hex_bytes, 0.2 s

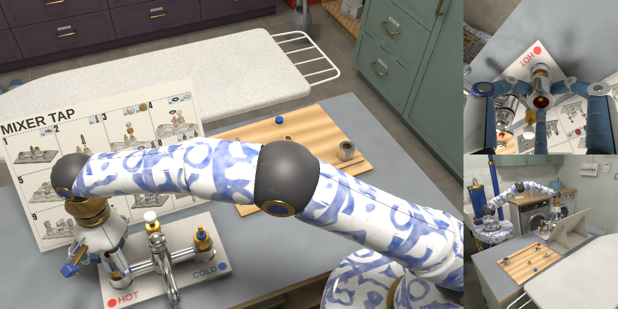R -252 757 428, 0 100 0, -65 0 76, 36, tips 0 -26 132, 23 14 132, -22 13 132. Base. Camera 853, -2 73 68, 100 3 0

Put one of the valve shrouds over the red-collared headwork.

7FD806824800800800D8E800800800800800800800800800800800800
